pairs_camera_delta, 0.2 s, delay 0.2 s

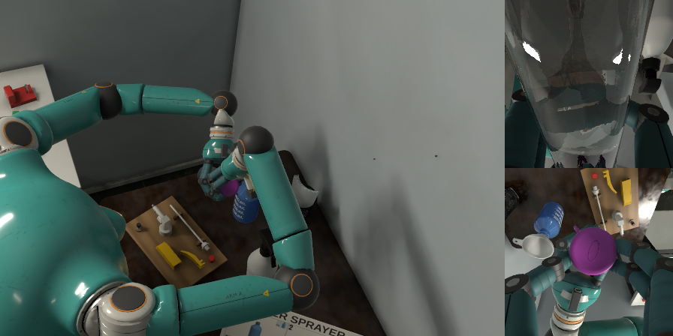R -53 33 1525, -26 36 90, -89 28 -36, 39, tips 0 -25 145, 12 34 148, -12 29 145. L -84 74 1610, -5 100 -1, 96 5 27, 0, tips 0 7 138, 12 -5 140, -12 -4 139. Base. Camera 2300, 11 -56 -82

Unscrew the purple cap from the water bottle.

R: position x=-2 y=+4 z=+1 rotation rx=+8.0 ry=-12.9 rz=-31.6 grip=-15 thumb thumb_x=+0 thumb_y=+29 thumb_z=-13 index index_x=+0 index_y=-28 index_z=-10 middle middle_x=+0 middle_y=-21 middle_z=-5 | L: position x=+1 y=-4 z=+0 rotation rx=-0.1 ry=+0.0 rz=+0.1 thumb thumb_x=+0 thumb_y=-14 thumb_z=-5 index index_x=+0 index_y=+12 index_z=-3 middle middle_x=+0 middle_y=+13 middle_z=-4 | base forward=+0 left=+0 turn_left=+0.0
